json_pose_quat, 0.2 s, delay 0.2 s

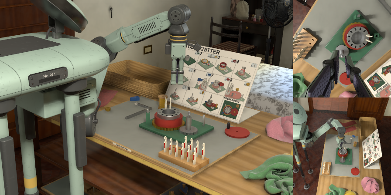R 617 -109 245, 0 0 -100, 75 66 0, 13. Base. Camera -648 -1124 763, 69 64 -34, 68 -73 1
{"arm": {"position": [0.617, -0.109, 0.245], "rotation": [0.002, 0.414, 0.910, 0.002], "gripper": 0.013}, "base": [0.000, 0.000, 0.000]}

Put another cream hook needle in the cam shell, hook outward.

{"arm": {"position": [0.567, -0.168, 0.242], "rotation": [-0.001, 0.719, 0.695, -0.002]}}
